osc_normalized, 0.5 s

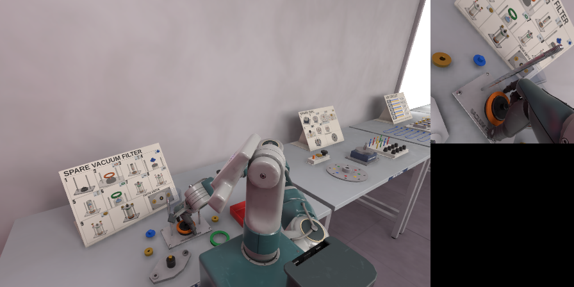R 462 10 28, 4 -16 -99, 96 26 -1, 61, tips 15 -4 124, 15 99 125, 6 44 67, -10 41 60, -22 39 54. Base. Camera -204 253 657, 80 -47 -37, -51 -86 -2

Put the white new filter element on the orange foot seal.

[0.010, 0.003, 0.238, 0.000, 0.000, 0.000, -0.26, 0.000, 0.000, 0.000, 0.000, -0.006, 0.000, 0.000, -0.004, 0.030, 0.001, -0.014, 0.021, 0.001, -0.001, 0.014, 0.000, 0.000, 0.000]
